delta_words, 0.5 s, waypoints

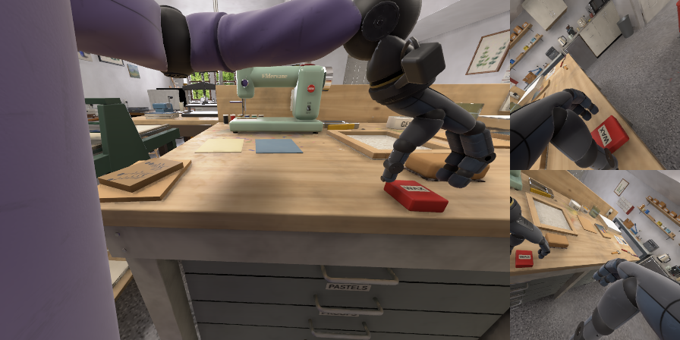R 271 -55 4, 0 100 0, 85 0 53, 83, tips 17 -11 104, 26 92 107, 7 92 107. L 233 101 216, 0 100 0, -100 0 8, 66, tips 17 1 106, 26 -81 107, 7 -81 107. Camera 145, 0 40 92, 100 0 0

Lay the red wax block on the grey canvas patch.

R right 1 away 1 tipaway 0 L down 26 near 2 close 8t500493500i500504500m500503500
